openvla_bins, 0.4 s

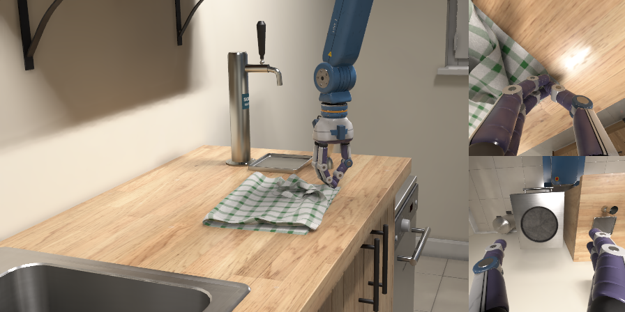R 375 -466 1904, 4 97 23, -40 23 -89, 126, tips 0 -75 146, 12 74 147, -12 74 147. L 223 55 1488, 1 97 23, 94 -9 33, 0, tips 0 4 146, 12 -4 147, -12 -1 148. Camera 1340, -4 -97 -23

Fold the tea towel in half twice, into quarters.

128 128 128 128 128 128 255 128 128 128 128 128 128 128 128 128 128 128 128 128 128 128 0 128 119 122 128 135 124 128 135 123
